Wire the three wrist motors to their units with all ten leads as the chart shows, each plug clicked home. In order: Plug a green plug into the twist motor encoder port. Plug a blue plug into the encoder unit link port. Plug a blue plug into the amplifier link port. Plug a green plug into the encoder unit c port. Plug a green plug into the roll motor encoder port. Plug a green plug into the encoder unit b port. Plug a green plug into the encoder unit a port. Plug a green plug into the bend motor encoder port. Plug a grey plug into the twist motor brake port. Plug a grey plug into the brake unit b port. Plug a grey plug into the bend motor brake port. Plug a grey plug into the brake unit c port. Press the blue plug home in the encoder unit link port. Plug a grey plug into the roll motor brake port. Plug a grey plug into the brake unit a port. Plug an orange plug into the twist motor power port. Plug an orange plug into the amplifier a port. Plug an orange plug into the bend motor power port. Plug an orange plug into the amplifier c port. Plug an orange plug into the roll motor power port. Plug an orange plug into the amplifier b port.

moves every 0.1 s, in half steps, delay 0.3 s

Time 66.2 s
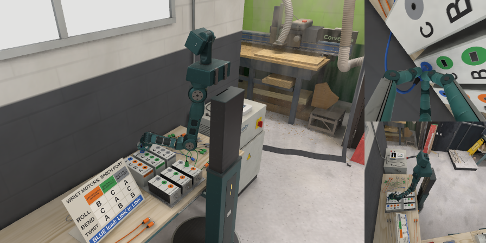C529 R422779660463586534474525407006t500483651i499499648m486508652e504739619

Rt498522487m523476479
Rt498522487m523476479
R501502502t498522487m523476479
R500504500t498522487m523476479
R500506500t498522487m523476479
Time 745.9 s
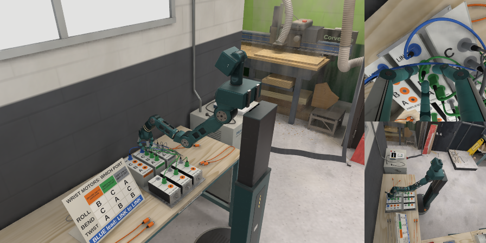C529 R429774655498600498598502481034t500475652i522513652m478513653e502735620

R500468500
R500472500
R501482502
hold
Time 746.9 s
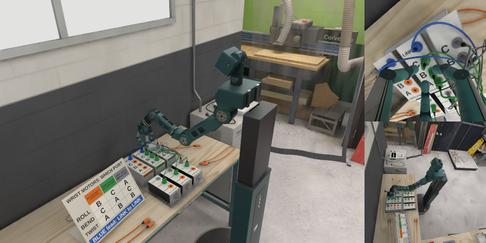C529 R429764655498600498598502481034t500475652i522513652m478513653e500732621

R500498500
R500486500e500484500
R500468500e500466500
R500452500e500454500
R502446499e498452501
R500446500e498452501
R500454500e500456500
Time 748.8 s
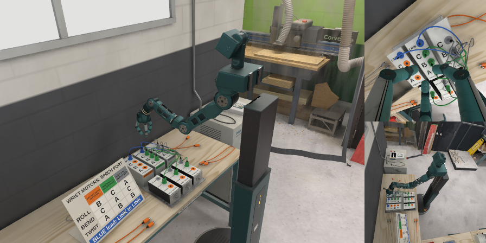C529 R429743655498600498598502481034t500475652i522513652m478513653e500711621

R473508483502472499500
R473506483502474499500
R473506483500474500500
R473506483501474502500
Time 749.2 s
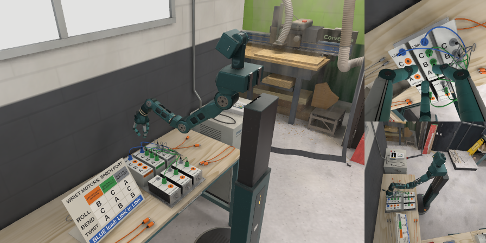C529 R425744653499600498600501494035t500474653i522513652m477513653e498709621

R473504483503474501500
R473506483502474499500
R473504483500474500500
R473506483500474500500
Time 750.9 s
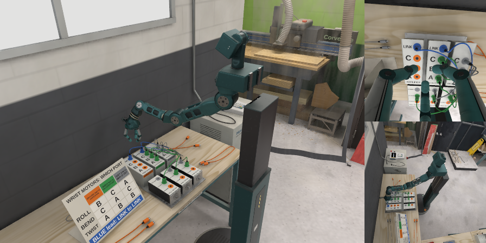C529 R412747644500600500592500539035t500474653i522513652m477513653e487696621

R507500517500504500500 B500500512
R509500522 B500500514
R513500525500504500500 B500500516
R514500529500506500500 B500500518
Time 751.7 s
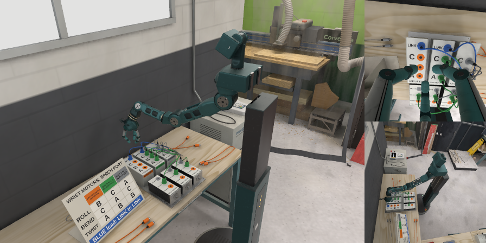C529 R410747640500600500591500541035t500474653i522513652m477513653e486697619

R520500544500508500500 B500500523
R521500545500510500500 B500500524
R520500548500510500500 B500500524
R521500552500510500500 B500500524
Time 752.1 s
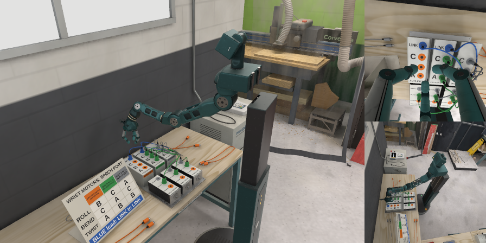C529 R410748639500600500591500542035t500474653i522513652m477513653e486697618

R522498554500508500500 B500500525
R522500554500508500500 B500500525
R521500552500510500500 B500500525
R522500554500510500500 B500500524
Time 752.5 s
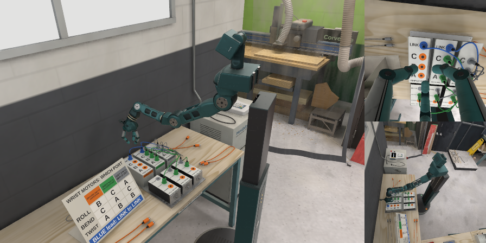C529 R410748638500600500591500541035t500474653i522513652m477513653e485697617

R522500554502510499500 B500500524
R522500554502510499500 B500500523
R523500551500510500500 B500500523
R523500551500510500500 B500500521
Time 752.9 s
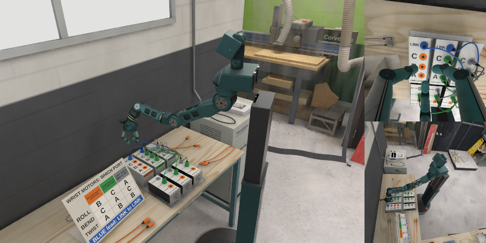C529 R410747638500600500591500542035t500474653i522513652m477513653e485697616

R520500548500508500500 B500500520
R519500546500508500500 B500500519
R518498544500508500500 B500500518
R517500541500508500500 B500500516
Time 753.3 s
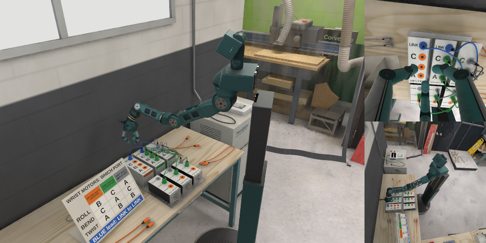C529 R410748639500600500591500541035t500474653i522513652m477513653e485697616

R516500539500508500500 B500500515
R517500536500506500500 B500500513
R514498533502506499500 B500500511
R512500530502506499500 B500500509
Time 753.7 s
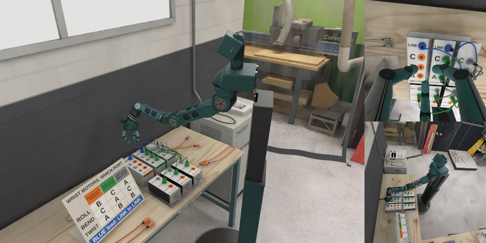C529 R410748640500600500591500541035t500474653i522513652m477513653e485696616

R510500524 B500500507
R508500520500504500500 B500500505
R507498517
R506500510
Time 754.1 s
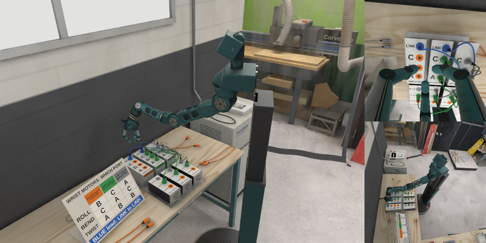C529 R411748642500600500592500539035t500474653i522513652m477513653e485696617

R504500505 B501500500
R505500502 B502500500
R507500501 B503500500
R510502498500502500500 B505500500
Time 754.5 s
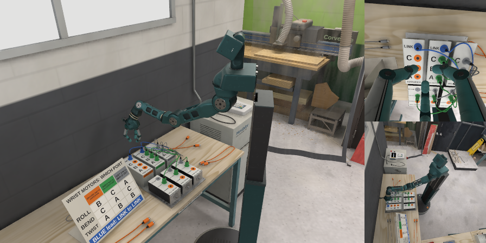C529 R412748644500600500592500539035t500474653i522513652m477513653e485696617

R511502495 B506500500
R512500497500500500500 B507500500
R516500496 B508500500
R519500494 B510500500
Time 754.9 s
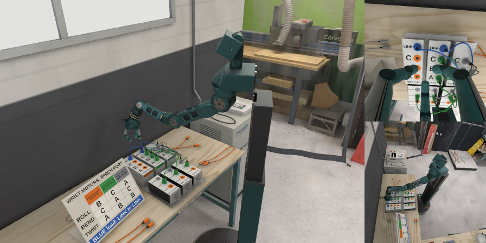C529 R412747644500600500592500538035t500474653i522513652m477513653e485698618

R519500494 B511500500
R522500495 B511500499
R522500495 B512500499
R526502494 B513500500
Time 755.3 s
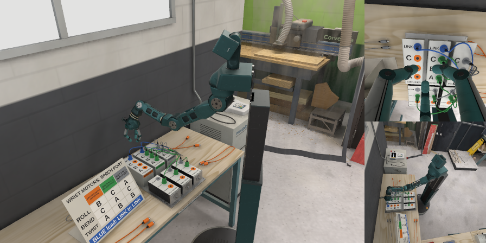C529 R412747644500600500592500538035t500474653i522513652m477513653e485702617

R527500493 B515500500
R527500493 B515500500
R527500493 B516500500
R529502492 B516500500
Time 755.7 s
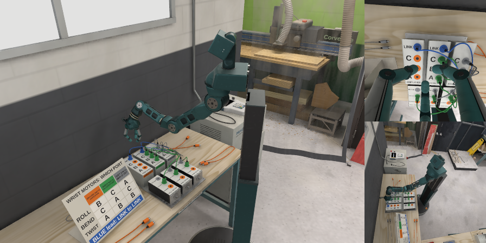C529 R412748644500600500592500538035t500474653i522513652m477513653e483707617

R531502491 B516500500
R533500491 B517500500
R534498492 B517500500
R534500492 B517500500
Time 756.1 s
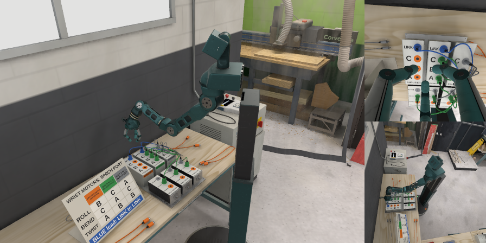C529 R412748644499600500592500538035t500474653i522513652m477513653e481712617

R531502491 B517500500
R533500491 B518500500
R533500491 B518500500
R531500491 B517500500
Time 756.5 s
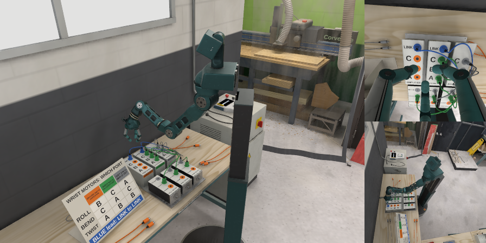C529 R412747644500600501592500538035t500474653i522513652m477513653e479716617

R531500491 B517500500
R532500493 B516500500
R530500494 B516500500
R529500492 B515500500
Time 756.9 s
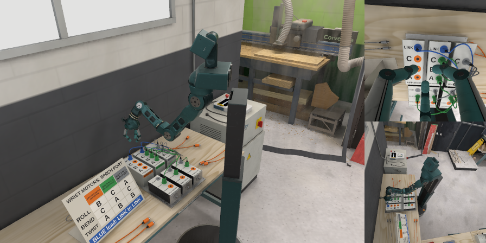C529 R411747644499600500592500538035t500474653i522513652m477513653e477720617

R527500493 B515500500
R526500494 B514500500
R526500494 B513500500
R524500494 B512500500
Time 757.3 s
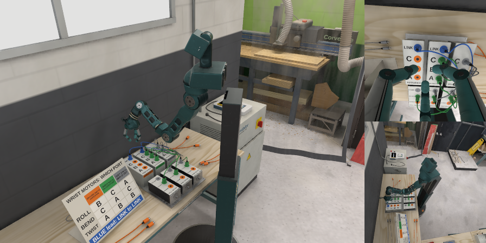C529 R411747644500600500592500538035t500474653i522513652m477513653e474723617

R521500493 B511500500
R519500494 B510500500
R517500495 B509500500
R516500496 B508500500
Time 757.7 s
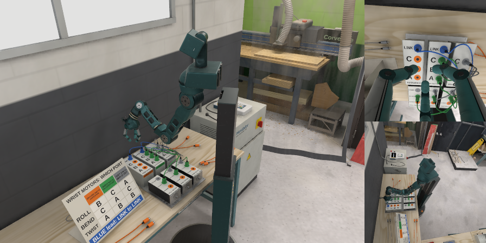C529 R411748644500600500592500538035t500474653i522513652m477513653e472726617

R512500497 B507500500
R510500498 B506500500
R508500499 B504500500
R506500500 B503500500
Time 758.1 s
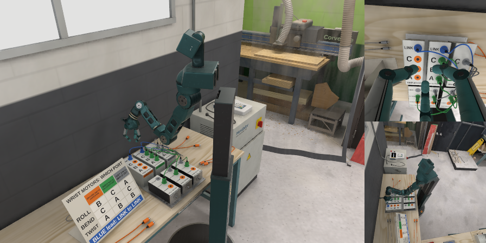C529 R411747644500600500592500538035t500474653i522513652m477513653e471727617

hold
R502498499
hold
hold
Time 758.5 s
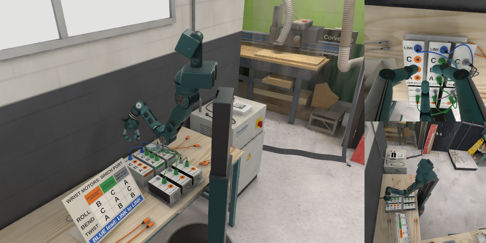C529 R411748644500600500592500538035t500474653i522513652m477513653e470728617

hold
R489500494500494500500
R478502488500486500500
R464502482500478500500
R456502477500472500500
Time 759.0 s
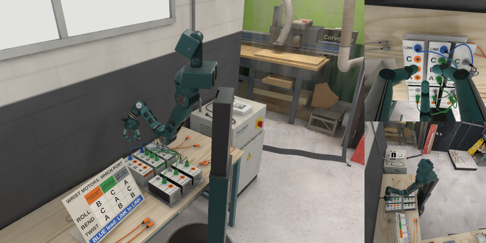C529 R411747644500600500592500538035t500474653i522513652m477513653e470728617

R452504474502470499500
R454508472500470500500
R457514470500470500500
R458516467498470501500
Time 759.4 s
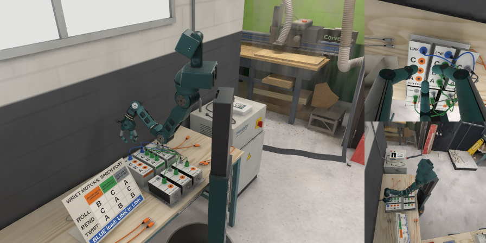C529 R404748641500600500586500551035t500474653i522513652m477513653e465725618

R458520466497470499500
R458522461497468499500
R460524460498468501500
R462526461498470501500
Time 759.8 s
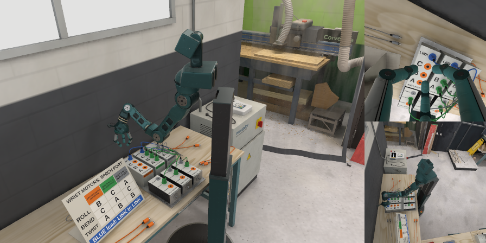C529 R395750634501600500572499569035t500474653i522513652m477513653e459722617

R462526461498470501500
R462528460498470501500
R462528460496470502500
R463528457497470503500
